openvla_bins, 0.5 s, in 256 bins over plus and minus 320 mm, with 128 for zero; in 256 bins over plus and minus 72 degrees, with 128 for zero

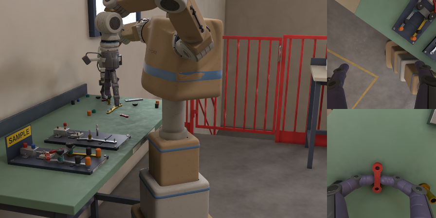R -339 -45 2419, 0 96 27, 53 23 -82, 9, tips 0 -21 129, 0 5 129. L -168 -40 1317, 0 96 27, -34 -26 91, 126, tips 0 75 146, 0 -74 147. Base. Camera 1472, 0 -96 -27

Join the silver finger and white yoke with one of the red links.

128 122 125 128 128 128 0 128 129 128 128 127 128 128 128 128 128 128 128 255 128 128 128 128 128 128 128 128 128
